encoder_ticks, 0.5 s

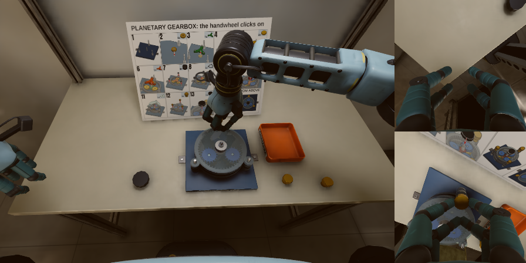R joints 89 31 -92 101 -92 88 -49, 452 -77 97, 0 0 -100, 49 -87 0, 19, tips 18 -15 130, 19 20 130, -19 5 126, -19 -5 126. L joints 117 109 -110 139 -91 100 -99, 289 371 134, 0 0 -100, -65 -76 0, 28, tips 19 22 131, 19 -23 131, -19 -22 131, -19 21 131. Torso joints 699. Base. Head -1 56. Camera 124 0 538, 56 -1 -83, -2 -100 0
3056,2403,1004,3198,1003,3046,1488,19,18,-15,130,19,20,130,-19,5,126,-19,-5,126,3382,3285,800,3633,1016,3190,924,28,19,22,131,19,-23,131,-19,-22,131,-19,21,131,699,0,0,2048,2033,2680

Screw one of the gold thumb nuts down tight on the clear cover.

3042,2351,1021,3151,994,3058,2351,4,18,8,119,19,-14,112,-19,-16,113,-19,16,113,3382,3285,800,3634,1016,3191,925,28,19,22,131,19,-23,131,-19,-22,131,-19,22,131,699,0,0,2048,2034,2680
